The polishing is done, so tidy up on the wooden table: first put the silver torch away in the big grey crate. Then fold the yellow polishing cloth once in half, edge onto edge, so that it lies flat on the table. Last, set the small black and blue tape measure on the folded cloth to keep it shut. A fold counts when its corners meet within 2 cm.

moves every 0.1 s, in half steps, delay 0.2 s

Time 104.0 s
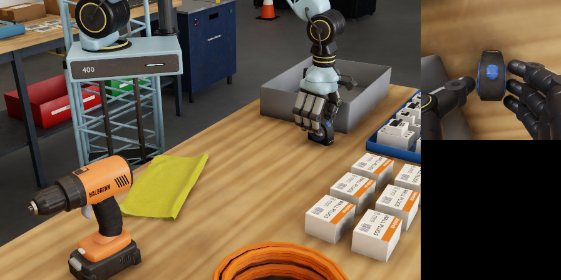C526 R570649577500600500423500436042t500466676i530531678m500531678r470531678e500498619

Rt500505500i500495500m500495500r500495500
Rt500505500i500495500m500495500r500495500
Rt500505500i500495500m500495500r500495500
Rt500503499i500499499m500498499r500499499
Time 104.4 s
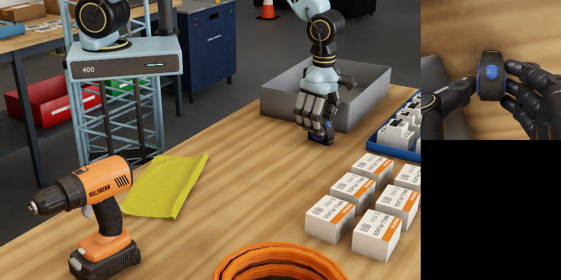C526 R570649577500600500423500436031t500471676i530526678m500526678r470526678e500498619

Rt500511496i500495498m500495498r500495498
Rt500519493i500491497m500491497r500491497
Rt500520492i500490497m500490497r500490497
Rt500520493i500489497m500489497r500489497
Rm500488497
hold
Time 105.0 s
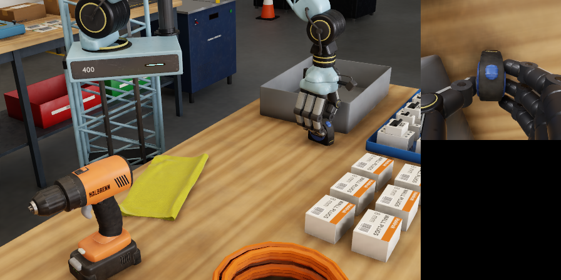C526 R570649577500600500423500436026t500474675i530524678m500524678r470524678e500498619

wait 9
R498490496
R492478491
R483456482
R470442473
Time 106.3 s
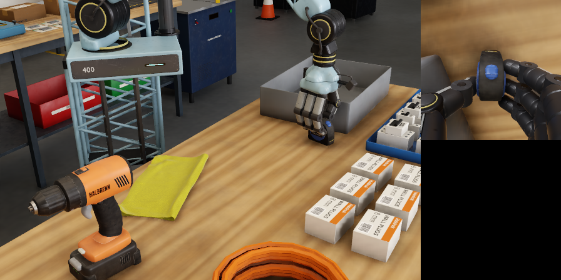C526 R570648576500600500423500436026t500474675i530523678m500524678r470523678e500498619

R451436463
R429444454
R412462451
R403482452
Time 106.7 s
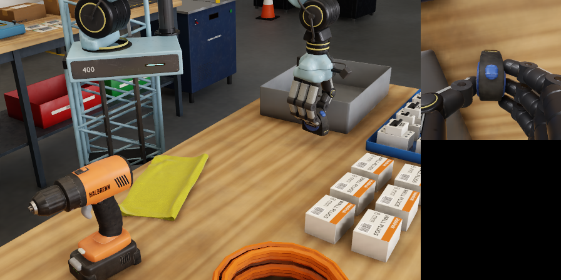C526 R563637570500600500423500436026t500474675i530523678m500524678r470523678e493491619

R401496453
R401498453
R398498453
R399496454
